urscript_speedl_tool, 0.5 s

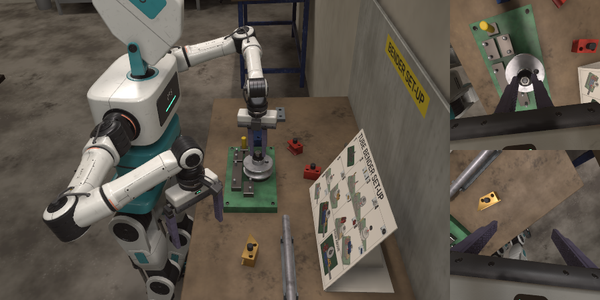R -119 831 752, 0 100 0, -78 0 -63, 128. L 66 905 1171, 0 100 0, 98 0 -19, 31. Base. Camera 1038, -3 60 80, 100 6 0

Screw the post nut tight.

speedl(in_tool([0.000, 0.000, 0.000, 0.00, 0.00, 0.00]), a=5) # right
rq_move(0) # right
speedl(in_tool([-0.001, 0.002, -0.002, 0.01, 0.00, -2.01]), a=5) # left
rq_move(194) # left
set_base([0.000, 0.000, 0.000])
